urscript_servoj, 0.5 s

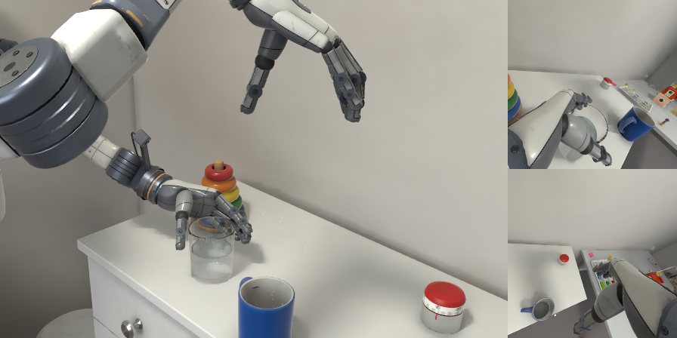R joints 108 25 -68 80 -110 99 -130, 525 -81 1180, 0 0 -100, 100 0 0, 96, tips 15 -12 123, 21 106 124, 4 106 125, -13 107 122, -28 104 102. L joints -12 58 -24 123 -7 -15 127, 417 127 881, 35 -84 -42, -93 -37 -3, 96, tips 15 13 123, 21 -105 124, 4 -106 126, -12 -106 122, -28 -102 104. Torso joints 554. Camera 459 -736 1383, 2 92 -40, 100 -1 3
servoj([1.8783, 0.4342, -1.1935, 1.3977, -1.9153, 1.7335, -2.2660]) # right
rq_move(0) # right
set_thumb([0.015, -0.012, 0.123]) # right
set_index([0.021, 0.106, 0.124]) # right
set_middle([0.004, 0.106, 0.125]) # right
set_ring([-0.013, 0.107, 0.122]) # right
set_little([-0.028, 0.104, 0.102]) # right
servoj([-0.2103, 1.0133, -0.4138, 2.1396, -0.1302, -0.2651, 2.2108]) # left
rq_move(0) # left
set_thumb([0.015, 0.013, 0.123]) # left
set_index([0.021, -0.105, 0.124]) # left
set_middle([0.004, -0.106, 0.126]) # left
set_ring([-0.012, -0.106, 0.122]) # left
set_little([-0.028, -0.102, 0.104]) # left
set_torso([0.554])

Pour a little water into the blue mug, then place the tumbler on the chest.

servoj([-0.2623, 0.9132, -0.2069, 2.2685, -0.0423, -0.1729, 2.3000]) # left
set_little([-0.028, -0.105, 0.102]) # left
